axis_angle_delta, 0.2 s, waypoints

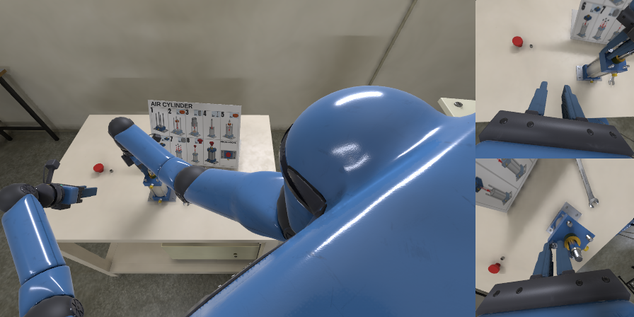R 682 -182 169, 0 0 -100, -100 5 0, 12. L 723 9 207, 31 -48 -82, -84 -54 0, 30. Base. Head -48 52. Camera 81 -56 877, 41 -46 -79, -74 -67 0

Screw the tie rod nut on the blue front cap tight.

right position: 0.1 0.0 0.0; rotation: -0.03 0.03 -1.00 13.0; gripper: 0.0
left position: 0.0 0.0 0.0
base: 0.0 0.0 0.0
head: 0.1 0.0
